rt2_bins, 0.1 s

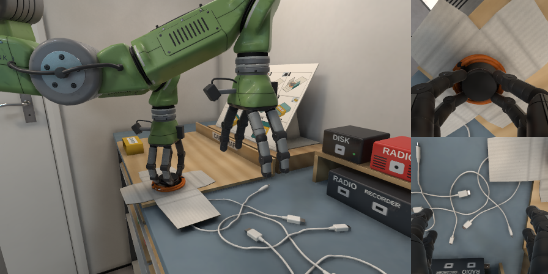R 513 -320 147, 0 0 -100, 0 100 0, 126, tips 18 -74 147, 18 74 147, -18 74 147, -18 -74 147. L 404 -110 42, 0 0 -100, 66 75 0, 35, tips 19 25 146, 18 -26 146, -18 -25 146, -18 25 146. Base. Camera 256 -700 308, 38 88 -27, 91 -40 -3

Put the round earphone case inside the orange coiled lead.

0 128 128 128 128 128 128 0 128 128 128 128 128 128 128 128 128 128 128 128 128 128 128 128 128 128 183 129 132 129 128 121 129 128 120 130 128 134 129 128 128 128
